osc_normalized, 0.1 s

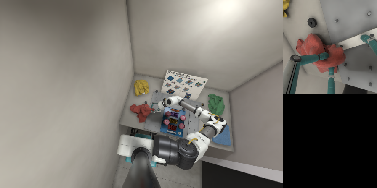R 376 -47 862, -11 52 -85, -77 -59 -27, 63, tips 0 -10 200, 83 43 200, -6 8 199. Base. Camera 32 0 2032, 40 7 -91, 16 -99 0

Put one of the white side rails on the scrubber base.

[-0.004, 0.028, 0.011, -0.027, -0.005, 0.000, 0.45, 0.000, 0.000, 0.000, 0.000, 0.000, 0.000, 0.000, 0.000, 0.000, 0.000, 0.000, 0.000]
